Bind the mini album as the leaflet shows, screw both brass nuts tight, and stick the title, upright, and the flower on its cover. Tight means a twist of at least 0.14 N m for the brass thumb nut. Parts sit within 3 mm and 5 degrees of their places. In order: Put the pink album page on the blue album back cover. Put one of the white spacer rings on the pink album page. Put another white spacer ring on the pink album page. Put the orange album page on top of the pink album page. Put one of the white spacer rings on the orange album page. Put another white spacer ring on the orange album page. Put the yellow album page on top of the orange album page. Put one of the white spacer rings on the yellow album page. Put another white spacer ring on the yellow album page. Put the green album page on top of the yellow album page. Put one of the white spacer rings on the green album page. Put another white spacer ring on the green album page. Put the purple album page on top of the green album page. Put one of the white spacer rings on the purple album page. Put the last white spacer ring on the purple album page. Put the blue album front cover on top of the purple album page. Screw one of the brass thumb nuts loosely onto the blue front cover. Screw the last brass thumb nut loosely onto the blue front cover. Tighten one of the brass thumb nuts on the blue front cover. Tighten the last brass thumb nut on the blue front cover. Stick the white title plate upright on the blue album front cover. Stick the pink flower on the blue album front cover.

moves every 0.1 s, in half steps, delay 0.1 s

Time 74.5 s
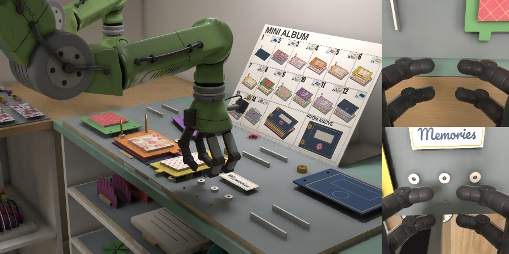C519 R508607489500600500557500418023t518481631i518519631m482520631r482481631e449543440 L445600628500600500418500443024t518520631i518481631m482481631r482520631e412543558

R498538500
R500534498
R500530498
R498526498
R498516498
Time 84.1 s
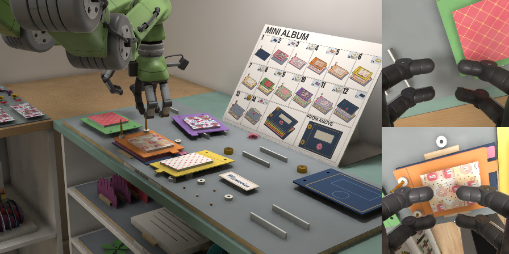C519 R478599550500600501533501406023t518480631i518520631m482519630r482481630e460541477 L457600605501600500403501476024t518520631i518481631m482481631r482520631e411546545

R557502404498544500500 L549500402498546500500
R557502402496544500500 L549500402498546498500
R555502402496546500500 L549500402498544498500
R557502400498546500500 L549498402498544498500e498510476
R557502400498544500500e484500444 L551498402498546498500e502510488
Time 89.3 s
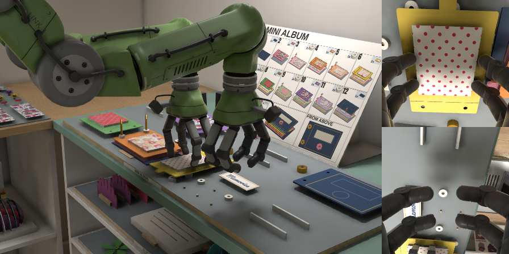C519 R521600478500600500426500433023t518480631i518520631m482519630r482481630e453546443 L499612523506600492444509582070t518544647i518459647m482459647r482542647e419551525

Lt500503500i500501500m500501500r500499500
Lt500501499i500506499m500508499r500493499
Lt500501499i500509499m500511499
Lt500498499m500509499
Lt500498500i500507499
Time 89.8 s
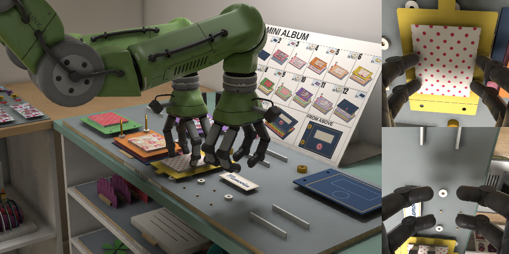C519 R521600478500600500426500433023t518480631i518520631m482519630r482481630e453546443 L499612523506600492444510582066t518543646i518461647m482461647r482541647e419551525

hold
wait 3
L498496502
L496490502
L498482502
L498480500t500495500i500508499m500509499r500490499e502504500
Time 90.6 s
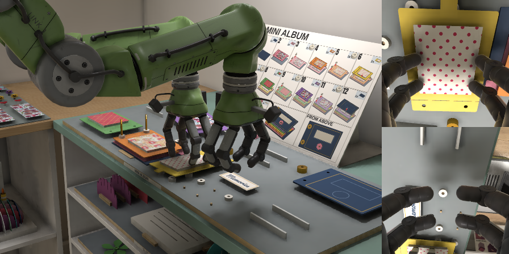C519 R521600478500600500426500433023t518480631i518520631m482519630r482481630e453546443 L499611523506600492444509582062t518541647i518464646m482464646r482539647e418551525

L498484500
hold
L498496500
L498498500
hold
L498486500502500502500
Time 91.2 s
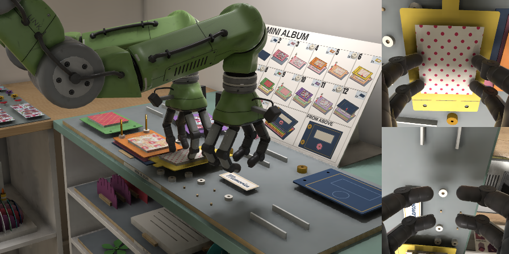C519 R521600478500600500426500433023t518480631i518520631m482519630r482481630e453547443 L499608524506600492444509582057t518538647i518465646m482465647r482540647e418551525

L498464500506500504500
L496448502508496506500
L492440508510490508500
L486450514508472508500
L484470516504448506500
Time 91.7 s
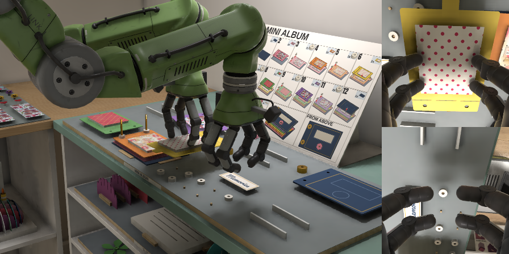C519 R521600478500600500426500433023t518480631i518520631m482519630r482481630e453547443 L498599525502600498441503581057t518538647i518465646m482465647r482540647e421548524

L482488518502434504500
L480494520500430502500
L478496522500428500500
L476498524500428500500
L476498524502428500500
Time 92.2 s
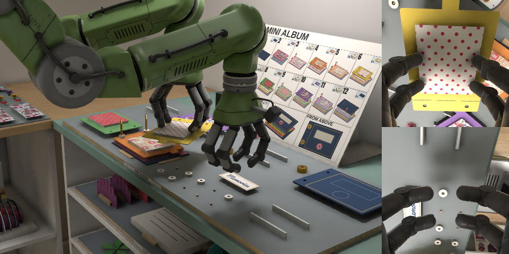C519 R521600478500600500426500433023t518480631i518520631m482519630r482481630e453547443 L494595530500600500407500536057t518538647i518465646m482465647r482540647e418544525

L476498524502428500500
L476500524500430500500e482498504
L476500524500430500500e482500504
L476502526500432500500
L474502528500440500500
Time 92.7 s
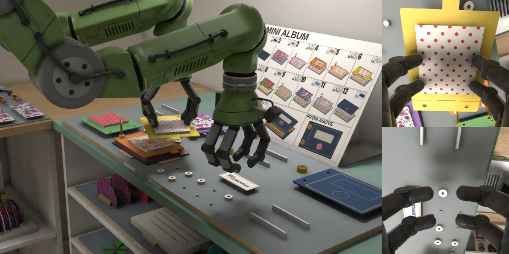C519 R521600478500600500426500433023t518480631i518520631m482519630r482481630e453547443 L488595536500600500404500471057t518538647i518465646m482465647r482540647e413543526

L468506532500458502500
L464506536502480500500
L472506528
L484504514
hold
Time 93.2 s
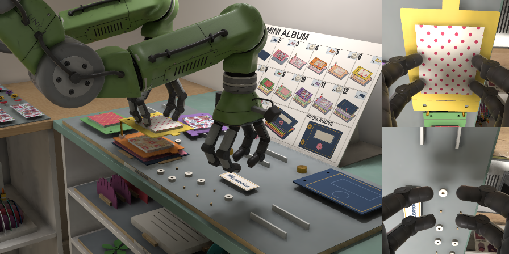C519 R521600478500600500426500433023t518480631i518520631m482519630r482481630e453547443 L480596544500600500418500443057t518538647i518465646m482465647r482540647e406543526

L500498500500500502500
L500498498
hold
L492500506
L484500518
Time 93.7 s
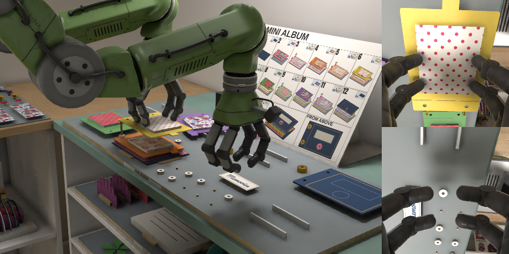C519 R521600478500600500426500433023t518480631i518520631m482519630r482481630e453547443 L480596545499600500418499443057t518538647i518465646m482465647r482540647e407543526

L480500526
L478498530
L482500524
L490500512
hold
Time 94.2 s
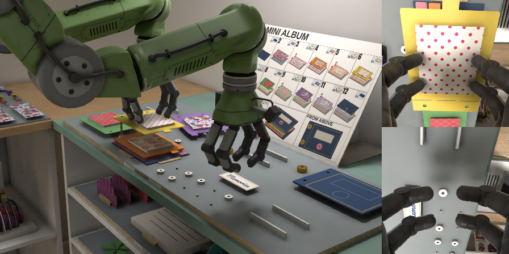C519 R521600478500600500426500433023t518480631i518520631m482519630r482481630e453547443 L476596551499600500418499443057t518538647i518465646m482465647r482540647e404543527

hold
L498498498
hold
hold
L498498498
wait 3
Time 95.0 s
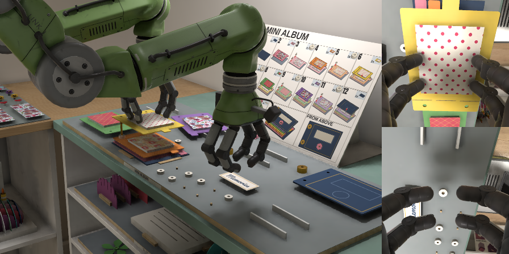C519 R521600478500600500426500433023t518480631i518520631m482519630r482481630e453547443 L476596551499600500418499443057t518538647i518465646m482465647r482540647e404543526

L496504498
L496508498
L498510500
L500510500500500498500
hold
hold
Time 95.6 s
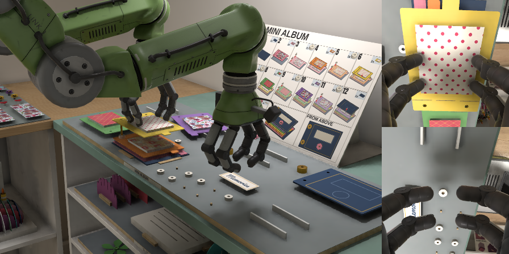C519 R521600478500600500426500433023t518480631i518520631m482519630r482481630e453547443 L476599551499600500418499443057t518538647i518465646m482465647r482540647e404544526

hold
L498512498
L498526500
L496532500
L498532500
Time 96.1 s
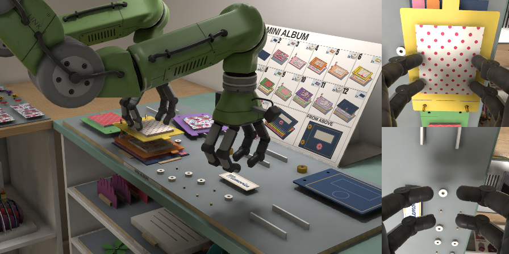C519 R521600478500600500426500433023t518480631i518520631m482519630r482481630e453547443 L476602551499600500418499443057t518538647i518465646m482465647r482540647e403545526

L498526498
L498516498
L498508498
L498502500
hold
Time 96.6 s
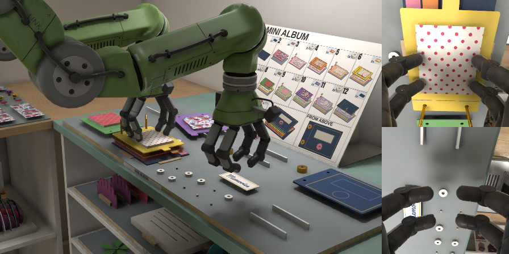C519 R521600478500600500426500433023t518480631i518520631m482519630r482481630e453547443 L476608551499600500418499443057t518538647i518465646m482465647r482540647e403547526

hold
Li500506499m500507499
Lt500502500i500501500m500502500r500494500
Lt500508500i500491500m500492500r500504500
Lt500513500i500484500m500485500r500510500
Li500484500m500484500r500512500
Li500490500m500489500
